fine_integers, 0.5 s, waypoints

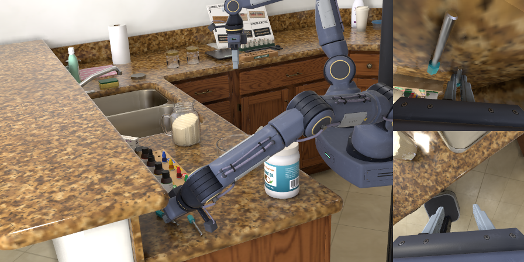R 414 -367 239, 0 0 -100, -18 -98 0, 58. L 702 355 16, 43 -57 -69, 80 60 0, 8. Base. Camera 650 1558 732, -3 -93 -37, -100 6 -7
41428,-36747,23920,-31256,2815,40,5802,70206,35531,1607,10599,21366,-4535,762,0,0,0

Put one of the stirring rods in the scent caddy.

41491,-36720,23955,-31255,2814,34,4002,68317,35121,5986,10984,21219,-4715,0,8,4,2
